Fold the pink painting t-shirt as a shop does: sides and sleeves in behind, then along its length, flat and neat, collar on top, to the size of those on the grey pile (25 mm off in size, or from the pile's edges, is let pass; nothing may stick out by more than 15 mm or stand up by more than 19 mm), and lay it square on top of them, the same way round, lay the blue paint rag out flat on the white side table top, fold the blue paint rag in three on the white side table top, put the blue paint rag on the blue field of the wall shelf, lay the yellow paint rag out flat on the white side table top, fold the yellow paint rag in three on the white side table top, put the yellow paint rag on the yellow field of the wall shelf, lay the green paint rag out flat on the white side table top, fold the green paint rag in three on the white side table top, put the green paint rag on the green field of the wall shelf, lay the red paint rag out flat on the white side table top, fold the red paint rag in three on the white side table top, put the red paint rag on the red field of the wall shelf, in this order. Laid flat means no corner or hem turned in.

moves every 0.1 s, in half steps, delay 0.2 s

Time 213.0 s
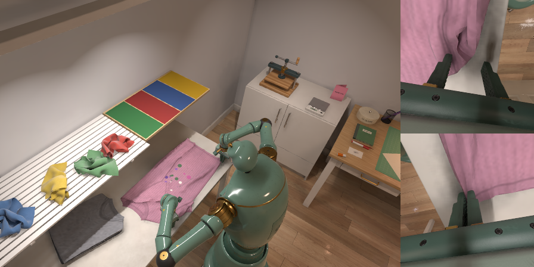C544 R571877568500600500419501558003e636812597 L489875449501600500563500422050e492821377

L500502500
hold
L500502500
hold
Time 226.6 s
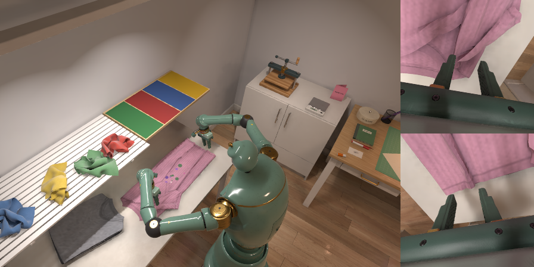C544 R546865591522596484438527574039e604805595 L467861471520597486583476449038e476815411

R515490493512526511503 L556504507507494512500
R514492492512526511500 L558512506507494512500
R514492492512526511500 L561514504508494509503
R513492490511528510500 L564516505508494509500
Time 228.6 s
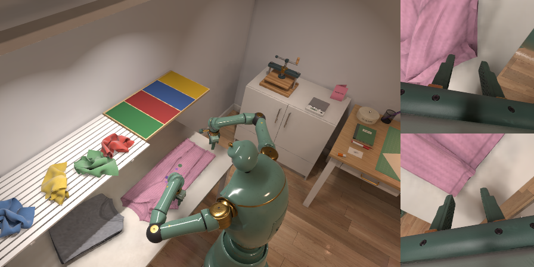C544 R552861588500600499475501597044e623801598 L497869475500600500590500456041e478821407

L504520500
L502506499
hold
hold
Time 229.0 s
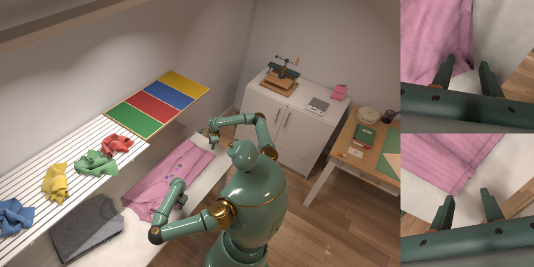C544 R552861588500600499475501597044e623801598 L498876476500600499590500456041e479825407

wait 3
L500502500
hold
L502502499
hold
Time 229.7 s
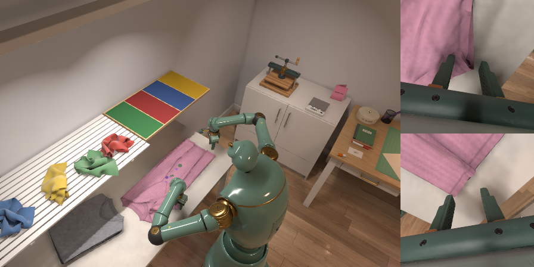C544 R552861588500600499475501597044e623801598 L498877476500600500590500456041e479825406

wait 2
L498502501
L497502502
L494500501500500500489
L492500503
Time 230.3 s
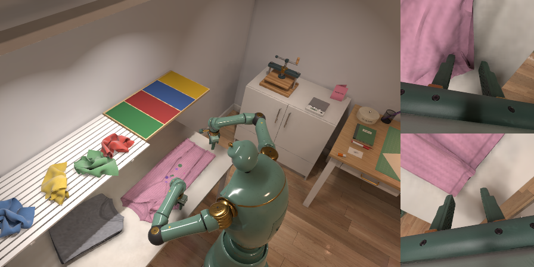C544 R552861588500600499475501597044e623801598 L498877476499600500590500456041e479825407

L490502504500500500479
L493500504
L495500503500500500490
L492502503
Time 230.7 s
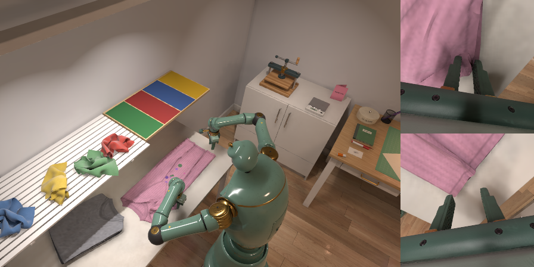C544 R552861588500600499475501597044e623801598 L496877476499600499590500456020e479825407

L494502501500500500495
L498500501500500500495
hold
L500502500
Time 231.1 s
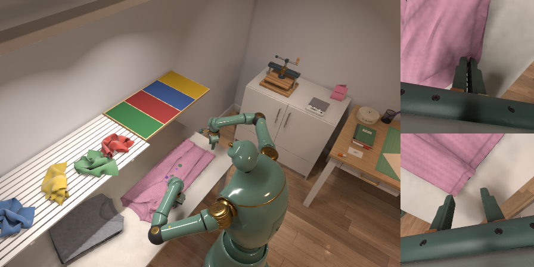C544 R552861588500600499475501597044e623801598 L495877477499600499590500456004e479825407

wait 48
L498496501
L497488502499502498500
L493476504500502496500
L490466506499504494500
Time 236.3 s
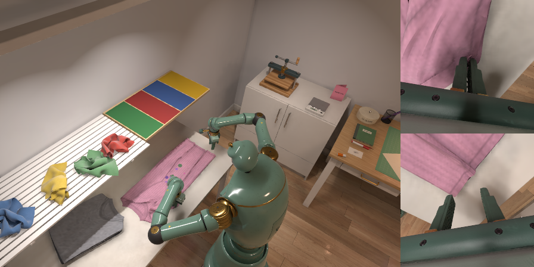C544 R552861588500600499475501597044e623801598 L495876477500600499590500456003e478824408

L485466510497504495500
L482470513497502495500
L479472515498502497500
L477476517498502497500
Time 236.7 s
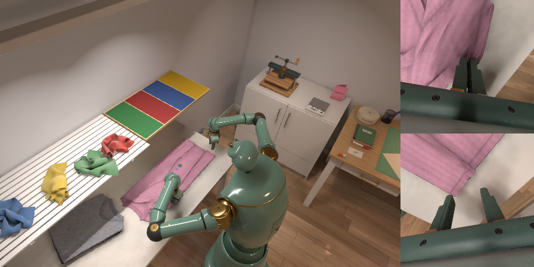C544 R552861588500600499475501597044e623801598 L491869480504600497589495454003e477820410

L474480519498502497500
L472482520498502497500
L471484518498502497500
L472486520499504498500
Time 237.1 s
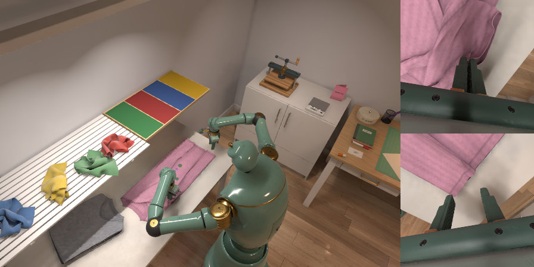C544 R552861588500600499475501597044e623801598 L486865483507600496588492453003e476818413

L472488520499502498500
L473488517498502497500
L471490518498502497500
L471492521499502498500
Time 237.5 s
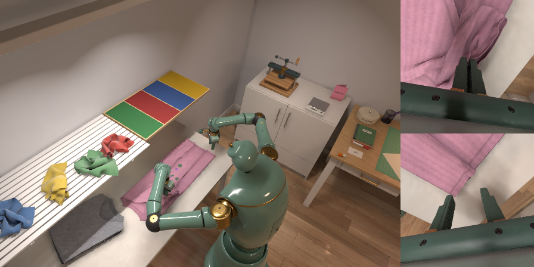C544 R552861588500600499475501597044e623801598 L479862488510599494586489451003e475816419

L471496521499502498500
L471498518499502498500
L471502518499502498500
L471504521498502497500
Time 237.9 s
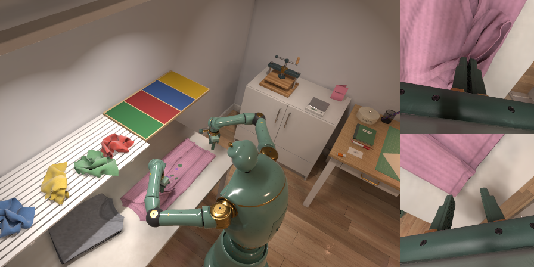C544 R552861588500600499475501597044e623801598 L473861492512599492585486450003e475815424

L472506522498502497500
L473506521499502498500e502512534
Re501494502 L472510520499504498500
L474514519498504497500
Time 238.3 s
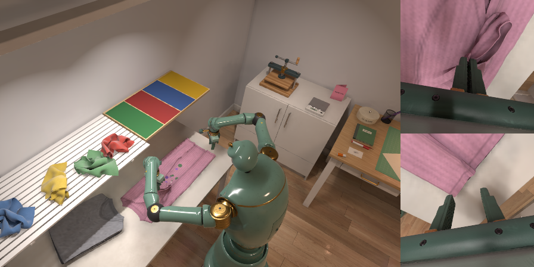C544 R552861588500600499475501597044e623801598 L466862497515598490584483449003e475816432

L475516520498502497500
L478520518498502497500
L482526513498504497500
L487530510498504497500
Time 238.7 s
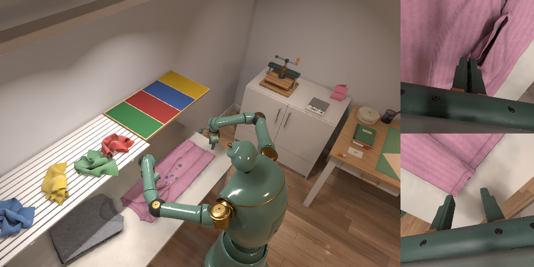C544 R552861588500600499475501597044e623800598 L461866501517598488582479447003e476818439

L493526507498502497500
L495518503499502498500
L498508501
hold
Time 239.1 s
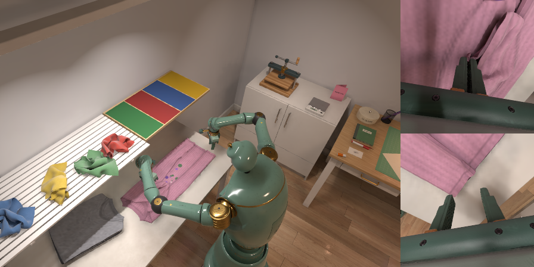C544 R552861588500600499475501597044e623800598 L458872503520597486580475446003e478821445

hold
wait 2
L497500502501500502500
L494500506502502503500
L490502511503504505500
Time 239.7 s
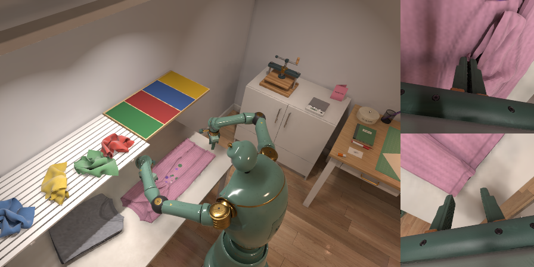C544 R552861588500600499475501597044e623800598 L458872503520597486580476445003e478822445

L486502516504504507504
L486502516506502506500
L490500514505502504510
hold
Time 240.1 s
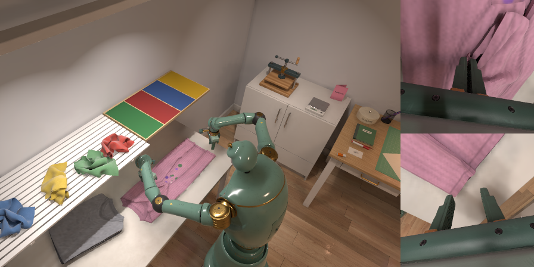C544 R552861588500600499475501597044e623800598 L456873506516598488580480443005e479822448

L498498504502500503507
L495500503503500505500
L492500505504500507500
L486500511506500510500
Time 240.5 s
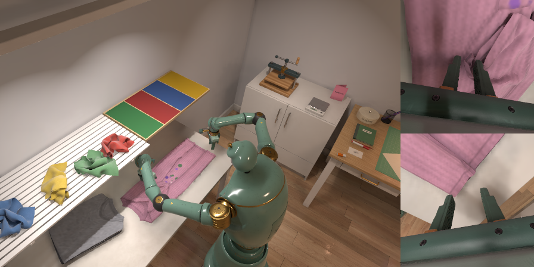C544 R552861588500600499475501597044e623800598 L454873508514599490580483442022e479823448

L480500517510500513500
L479500520510500513500
L480498517506500510500
L480496517505500508500
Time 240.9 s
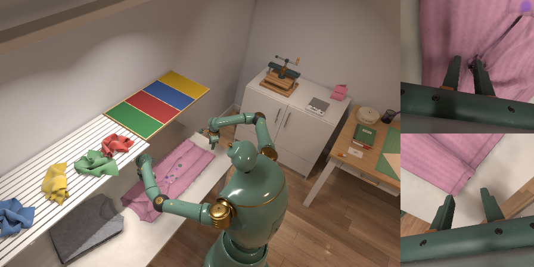C544 R552861588500600499475501597044e623800598 L451873511506600496581493441022e480823449

L482492516507498507505
L494478513511492507500
L507462512517484508506
R502498499 L516454507521478508500
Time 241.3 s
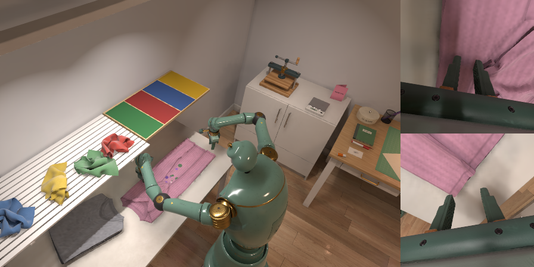C544 R552861588500600499475501597044e623800598 L447873514501600500581499442026e480823451

L520454502521476508500
L526468496515472502500
L529480494510468496505
L531486493508468495500
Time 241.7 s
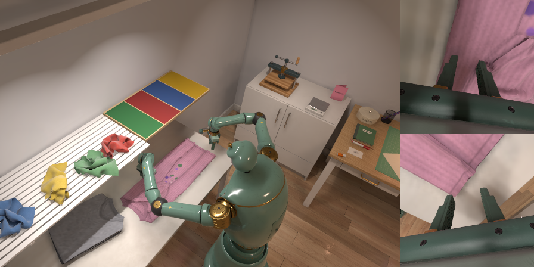C544 R552861588500600499475501597044e623800598 L450863516493599515590513458032e477822439

L532486494508468495500
L532486492506468494500
L532486492506468494504
L531486493506468494500
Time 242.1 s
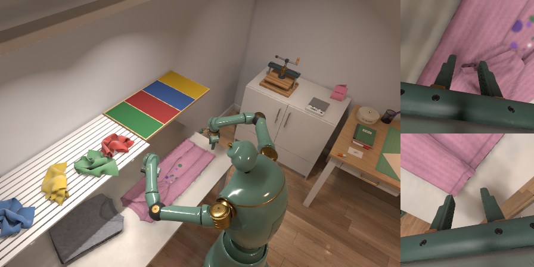C544 R552861588500600499475501597044e623800598 L456860515492598519597512479037e476822435

L531486493507466493500
L531486493507468493500
L531488493506470494503
L525490494504474495500
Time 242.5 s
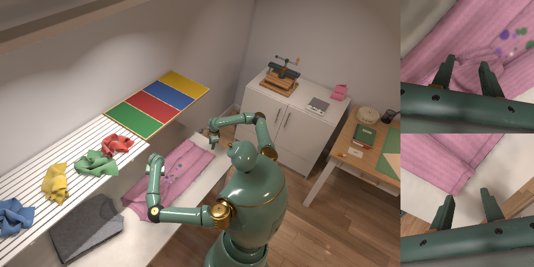C544 R552861588500600499475501597044e623800598 L463857513490597522599509505041e475820431

L517492497502484496500
L508494497502492499500
L503496498
hold
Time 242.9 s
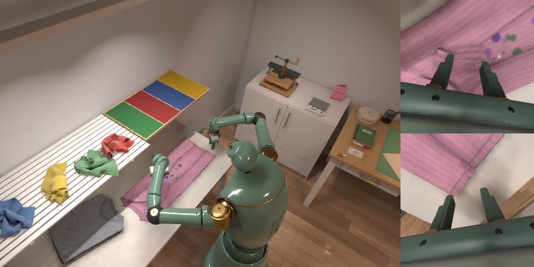C544 R552861588500600499475501597044e623800598 L468855512489597523597505524044e475818429

hold
B500500499
B501500493
B504501481
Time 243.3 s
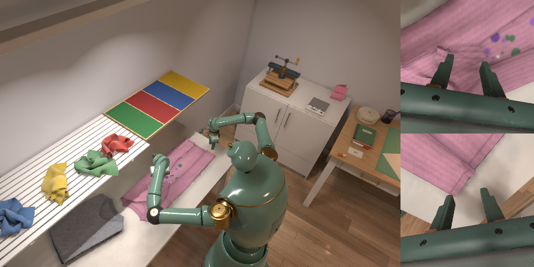C544 R552861588500600499475501597044e624800598 L468855512489597523597505525044e475818429

B506501467
B509501454
B511501444
B512502435
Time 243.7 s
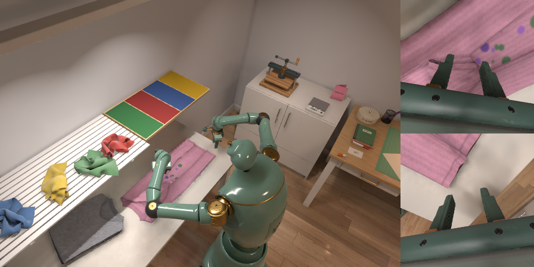C544 R560861593500600499482501598044e630800598 L471855523491597524598505518044e472818437

B513502429
B514501426
B514501427
B514502429
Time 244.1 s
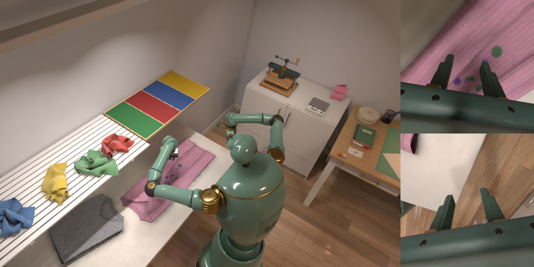C544 R585861603500600499502501600044e653800594 L483855553496597526600505497044e467818467

B513502436
B511501445
B508501454
B506501466
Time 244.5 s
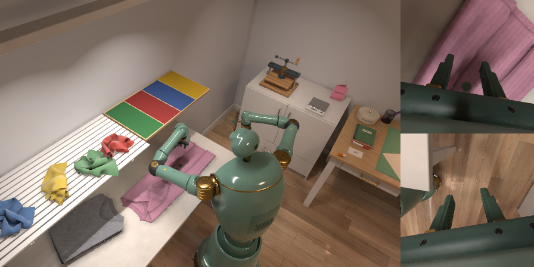C544 R611861609500600499523501597044e676800586 L501855580501597526597505477044e468818500

B504500481
L499500498
hold
hold
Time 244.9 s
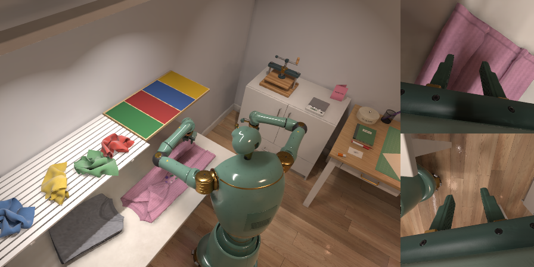C544 R622861609499600499531501595044e687800580 L510855591503597525595505469044e471817517

hold
hold
R485500491500506500500 L499502503499506503500
R467500481500514500505 L500504507499514506504
R447500472500522500500 L500508512498522508500
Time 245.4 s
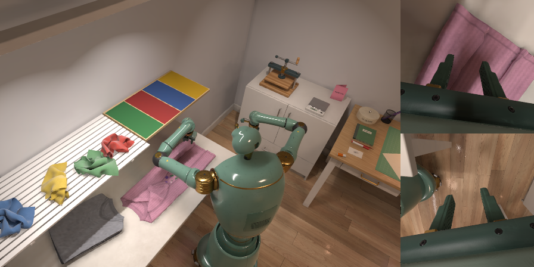C544 R622861609500600499531501595044e687800580 L510855590503597526595505468044e471818517

R431500465500530500500 L502510515496528509500
R422500462500532500500 L502512518497530511500
R420502463500532500500 L502512518497530511500
R420502463500532500500 L502512518497532511500
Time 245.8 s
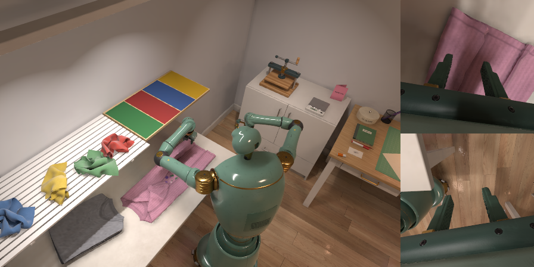C544 R611862604500600500546500589049e680798584 L510857593502597523588509454048e473819520

R423500463500532500500 L502510518497530511504
R425500462501532502500 L501510521498530513500
R428500464501532502500 L499510522497530511497
R432502467500532500500 L498510520494530506500
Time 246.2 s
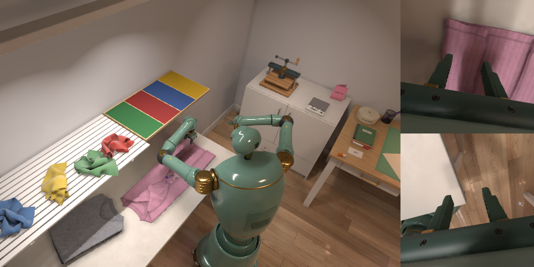C544 R591862595500600500569500573049e660794589 L511860598499598520572515432052e478820525

R434506470500532500500 L497508521490532504500
R439506474501532502500 L495508522489532502500
R443506477499532503500 L494508525489530502500
R443508477499530503500 L493506526489530502500
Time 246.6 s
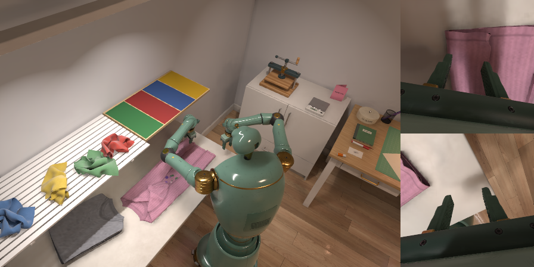C544 R578863588501600500583499556049e648792590 L510862602498599516556514418049e482821528

R440508476501530502500 L491504524489532502500
R442506475500530500500 L491506524489532502500
R445506476500530500500 L491506524489530502500
R456506483501524502500 L494504520492522503500
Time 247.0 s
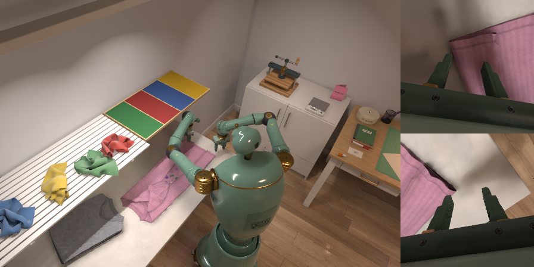C544 R565865583500600500594500535049e634791589 L508864608500600507534507406049e490820535

R470502490501516502500 L494502513495514503500
R487500494 L497500507497508502500
R496498498
hold
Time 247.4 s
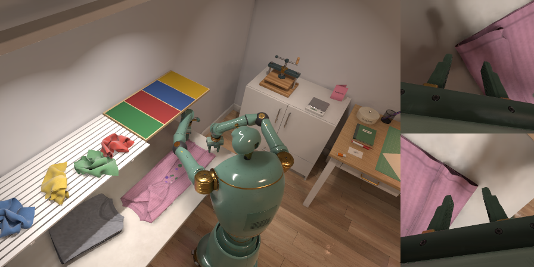C544 R555866580500600500599500517049e623790586 L506866613500600499516499401049e500817541

hold
R505524492498500508505 L503524505494500499505
R509548488498500515500 L507548507489500497500
R510550494 L509548506490500499500
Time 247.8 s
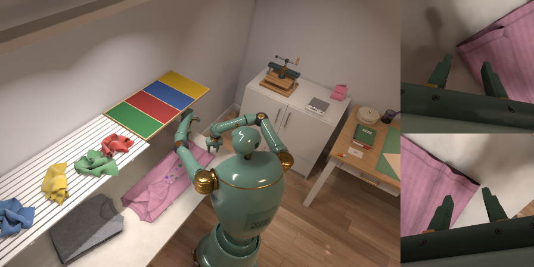C544 R554867579499600500599501517049e625792587 L506866613500600499516499401049e503817542

R505534497500500504500 L503532501
R501518497 L499516498
R501504497
hold
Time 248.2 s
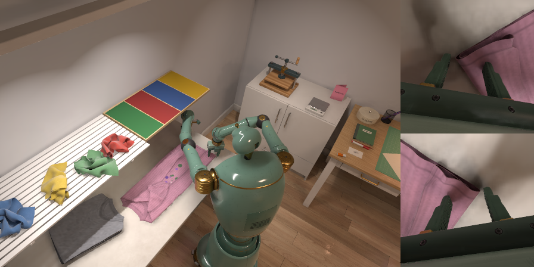C544 R556876578493600499598507517054e627797588 L508875614501600493516493402054e511818545

hold
hold
hold
L502500499
hold
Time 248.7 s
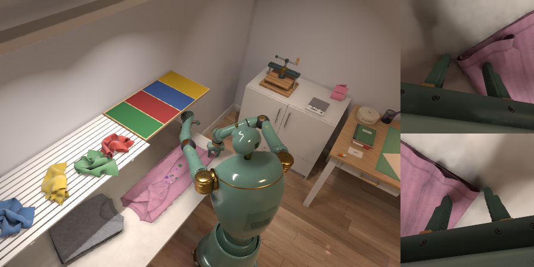C544 R556877578493600499598507517054e628798588 L508876614501600493516493401054e511818545

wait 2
R500500500
R500502500 L502500499
L502502499
R501504497 L500504500
L500504500
R500504500
